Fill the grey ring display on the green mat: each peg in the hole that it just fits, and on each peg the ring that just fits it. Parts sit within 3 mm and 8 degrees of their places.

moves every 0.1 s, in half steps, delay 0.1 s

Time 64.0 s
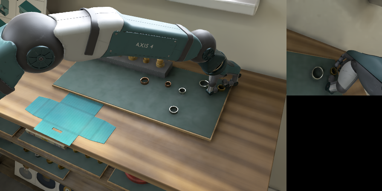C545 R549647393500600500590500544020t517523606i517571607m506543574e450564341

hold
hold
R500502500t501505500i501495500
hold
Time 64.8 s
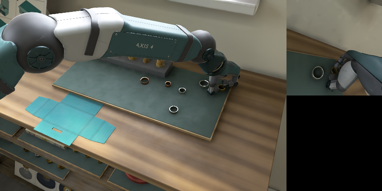C545 R549647393500600500590500544012t517527606i517565608m506543574e450564341

Rt500499500i500499500
Rt500501499i500499499m500500499
Rt500502498i500498498m500500497
hold
R500498500t500503499i500497499m500500497
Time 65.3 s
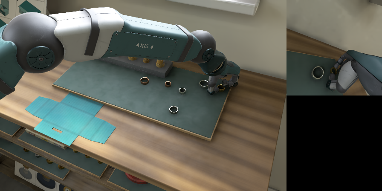C545 R549647393500600500590500544010t517528606i518563607m506543573e450564341

R498484500m500500497
R496466501m500500497
R487440507m500500497
R475424514500496500500
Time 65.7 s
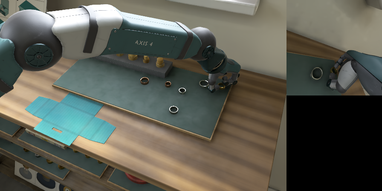C545 R549644393500600500590500544009t517530606i518563608m507543569e449563341

R447436527500492500500i501496498m500500497
R419460541500488500500
R407482551500486500500
R404492553500486502500
